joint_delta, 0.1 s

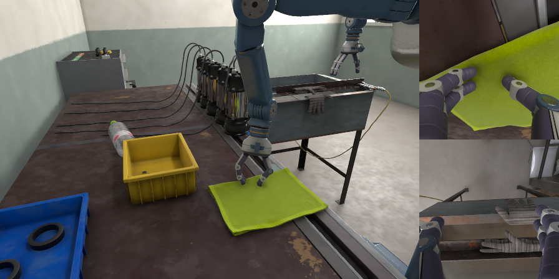R joints 117 0 66 0 -50 -90, 659 -225 245, 0 0 -100, 0 100 0, 126, tips 0 -75 146, 12 74 147, -12 74 147. L joints 109 74 111 -125 -40 118, 209 498 23, -21 21 -95, -47 -88 -9, 36, tips 0 27 145, 12 -26 147, -12 -26 147. Torso joints 827. Camera -442 830 511, 87 -26 -42, -29 -96 -2

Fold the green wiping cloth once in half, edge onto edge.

R499500499500498500500 L496436470551573491501t500500500i500499500m500500500
